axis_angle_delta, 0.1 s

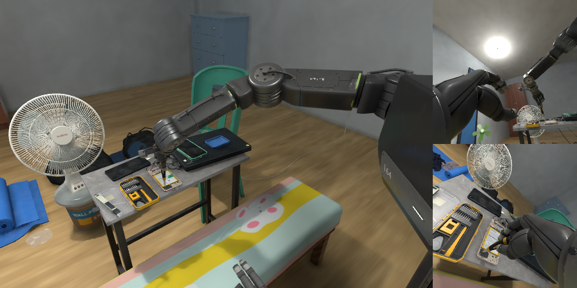R 682 -274 103, 0 -7 -100, 55 -84 6, 6, tips 13 30 104, 20 48 105, 5 49 104, -8 36 46, -19 35 42. L 399 83 109, 53 -82 -19, -42 -7 -90, 41, tips 12 -13 105, 20 -66 106, 5 -66 105, -8 -34 55, -18 -33 50. Camera 416 414 602, 11 -86 -50, -99 -13 0

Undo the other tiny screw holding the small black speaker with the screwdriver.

right position: -0.2 0.2 0.0; rotation: -0.02 0.03 -1.00 5.1; gripper: 0.0; thumb: 0.1 1.7 -0.6; index: -0.1 -0.8 -0.3; middle: -0.1 -0.9 -0.5; ring: 0.0 -0.1 0.1; little: 0.0 0.0 0.0
left position: 0.0 0.0 0.0; rotation: 0.92 -0.27 -0.30 0.1; thumb: 0.0 0.0 0.0; ring: 0.0 0.0 0.0; little: 0.0 0.0 -0.1
